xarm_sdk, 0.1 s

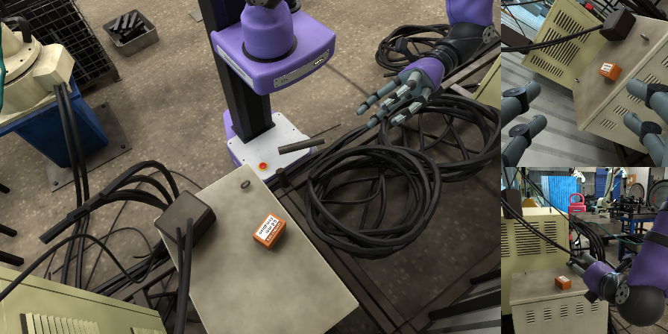R 483 -13 190, 5 -97 -22, -61 15 -78, 78, tips 18 -47 147, 18 46 147, -18 46 147, -18 -46 147. Camera 720 -399 674, -51 19 -84, 53 84 -13
arm.set_servo_cartesian([483.3, -13.0, 190.4, -105.8, -35.9, -167.7])
arm.set_gripper_position(525)
arm.move_thumb(18.4, -47.4, 146.8)
arm.move_index(18.4, 46.4, 146.8)
arm.move_middle(-18.4, 46.4, 146.8)
arm.move_ring(-18.4, -46.4, 146.8)

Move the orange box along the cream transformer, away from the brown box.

arm.set_servo_cartesian([483.9, -42.3, 183.0, -110.0, -25.2, -173.6])
arm.set_gripper_position(508)
arm.move_thumb(18.4, -49.4, 146.8)
arm.move_index(18.4, 44.4, 146.8)
arm.move_middle(-18.4, 44.4, 146.8)
arm.move_ring(-18.4, -44.4, 146.8)
